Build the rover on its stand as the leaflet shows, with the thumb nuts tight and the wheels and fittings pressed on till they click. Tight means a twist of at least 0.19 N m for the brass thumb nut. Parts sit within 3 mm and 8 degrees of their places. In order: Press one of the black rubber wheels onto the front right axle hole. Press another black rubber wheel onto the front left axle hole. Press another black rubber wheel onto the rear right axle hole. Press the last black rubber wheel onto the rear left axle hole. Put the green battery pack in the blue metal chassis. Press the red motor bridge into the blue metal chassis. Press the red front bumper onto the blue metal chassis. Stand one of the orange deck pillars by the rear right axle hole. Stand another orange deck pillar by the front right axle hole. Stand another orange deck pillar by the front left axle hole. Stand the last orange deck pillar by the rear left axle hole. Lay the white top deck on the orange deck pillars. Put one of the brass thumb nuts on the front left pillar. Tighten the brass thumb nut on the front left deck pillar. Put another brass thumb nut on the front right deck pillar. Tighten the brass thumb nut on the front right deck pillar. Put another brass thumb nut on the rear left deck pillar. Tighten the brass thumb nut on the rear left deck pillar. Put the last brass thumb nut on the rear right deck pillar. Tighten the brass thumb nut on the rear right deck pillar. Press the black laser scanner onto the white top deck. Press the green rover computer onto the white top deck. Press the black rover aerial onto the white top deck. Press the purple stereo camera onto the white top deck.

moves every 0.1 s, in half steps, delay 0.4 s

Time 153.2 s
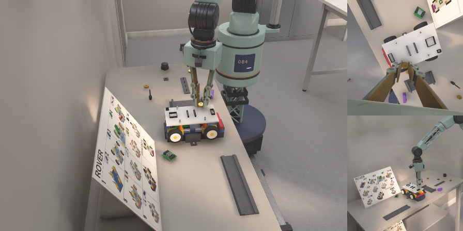C535 R522670516501600500413501550023e558521608

R500500500500582500500
R499500502498582499500
R499500502498584499500
R499500502500584500500
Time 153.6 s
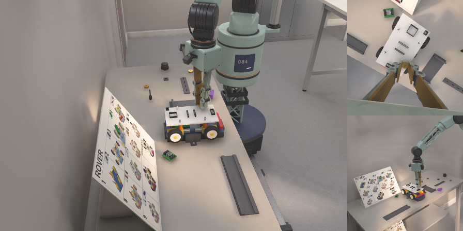C535 R522670516500600500458501591023e558521607

R500500500500584500500
R500500500500582500500
R500500500500582500500
R500500500500582500500
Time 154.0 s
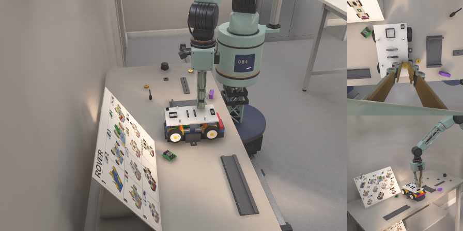C535 R522670516500600499511501599023e558520608

R500500500500582500500
R500500500500584500500
R500500500500584500500
R500500500500576500500
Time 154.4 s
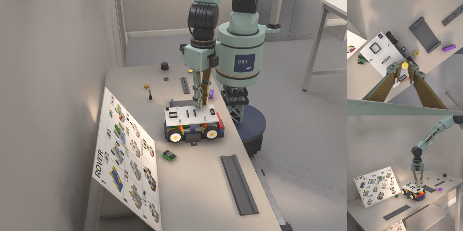C535 R522670516499600499573501569023e558521608

R500500500500554500500
R500500500500532500515
R500500500500514500506
hold
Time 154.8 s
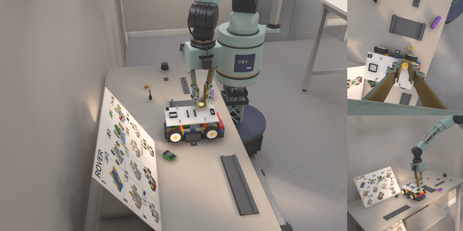C535 R522670516499600500599501514023e558521607

hold
hold
hold
R500500500500490500500
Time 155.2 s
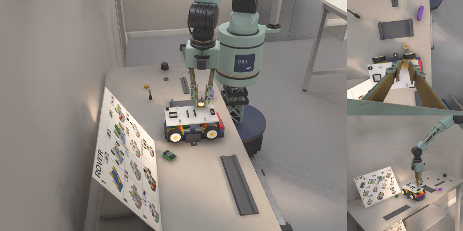C535 R522670516499600500599501485034e558521607

R500500500500460500500
R500500500500432500500
R500500500500418500500
R500500500500418500500
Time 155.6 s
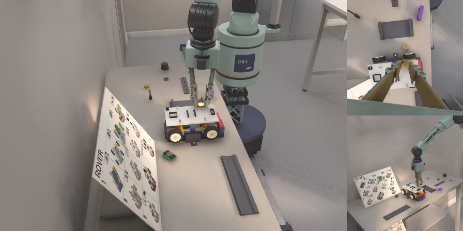C535 R522670516499600500599501485029e558521607

R500500500500420500500
R500500500500420500500
R500500500500418500500
R500500500500418500500
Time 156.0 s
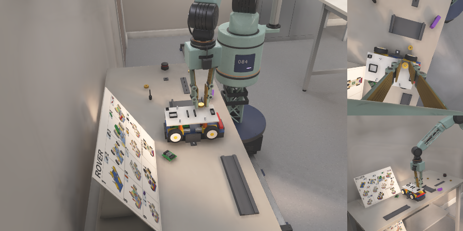C535 R522670516499600500598501520029e558521607

R500500500500418500500
R500500500500418500500
R499500502500420500500
R500498500500420500500
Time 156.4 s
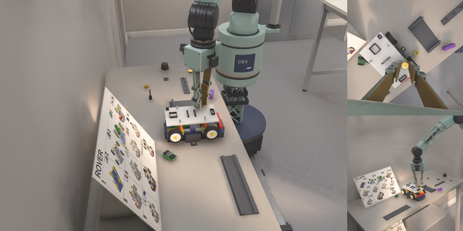C535 R522670516499600499569501573029e558521608

R500498500500420500500
R500500500500418500500
R500500500500418500500
R500500500500420500500
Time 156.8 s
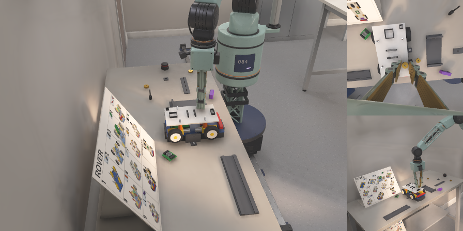C535 R522671516500600499507501600029e558520608

R500500500502420501500
R500500500502418501500
R501500498500418500500
R500500500500420500500
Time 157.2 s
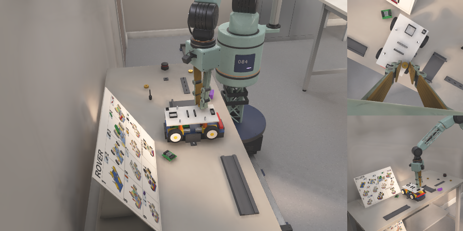C535 R522670516500600499449501586029e558520608

R498502499500420500500
R500502500500418500500
R500500500500418500500
R500498500500420500500
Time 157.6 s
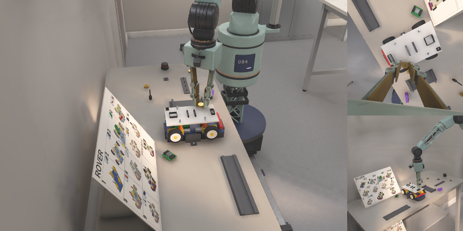C535 R522670516501600500409501541029e558521608

R500500500500420500500
R500500500500418500500
R500500500500418500500
R500500500500420500500
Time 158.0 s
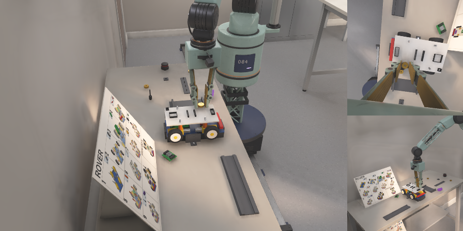C535 R522671516501600500402501481029e558521608

R500500500500420500500
R500500500500418500500
R500500500500418500500
R500500500500420500500
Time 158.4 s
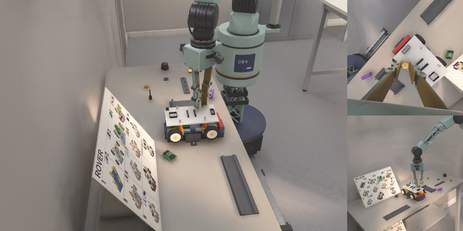C535 R522670516501600501425501434029e558521608

R500500500500420500500
R500500500500420500500
R500500500500418500500
R500500500500418500500
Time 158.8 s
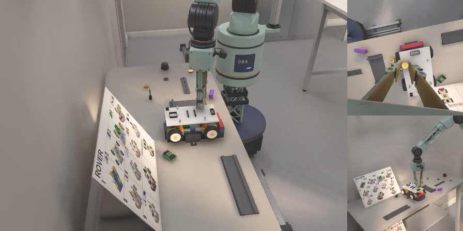C535 R522670516500600501484501401029e558521608

R500500500500418500500
R500500500500436500500
R500500500500466500500
hold
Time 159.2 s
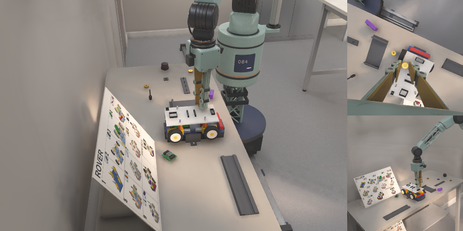C535 R522670516499600501543501410029e558521608

hold
R500500500500502500480
hold
hold
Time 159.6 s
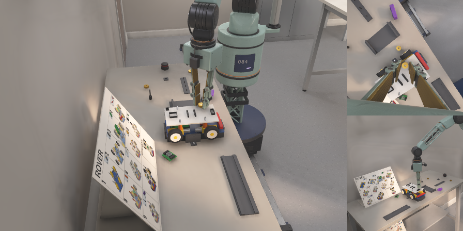C535 R522670516499600501578501438029e558521608

hold
R500500500500504500500
R500500500500532500500
R500500500500564500500
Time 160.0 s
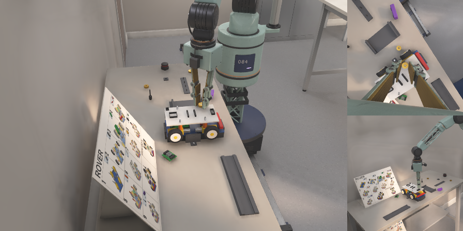C535 R522670516499600501578501438024e558521608

R500500500500580500500
R500500500500582500500
R500500500500582500500
R498502499500582500500
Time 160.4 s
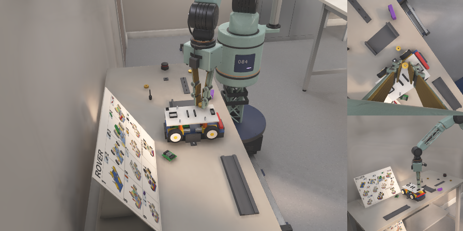C535 R522670516499600501572501431023e558521608

R498502499500582500500
R498500499500584500500
R500500500500584500500
R500500500500582500500
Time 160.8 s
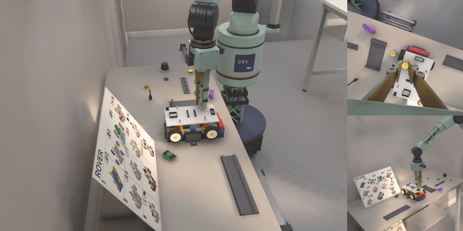C535 R522670516500600501520501402023e558521608

R500500500500582500500
R500500500500582500500
R500500500500584500500
R500500500500584500500
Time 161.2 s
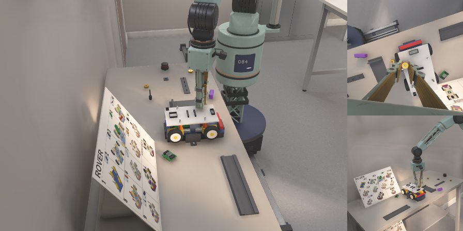C535 R522670516500600501466501406023e558521607

R500500500500582500500
R500500500500582500500
R502500501500582500500
R500500500500582500500
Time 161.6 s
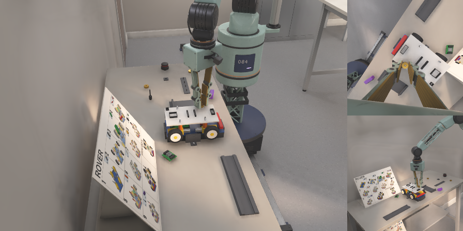C535 R522671516501600501413501450023e558521607

R500500500500584500500
R500500500500584500500
R500500500500582500500
R500500500500582500500
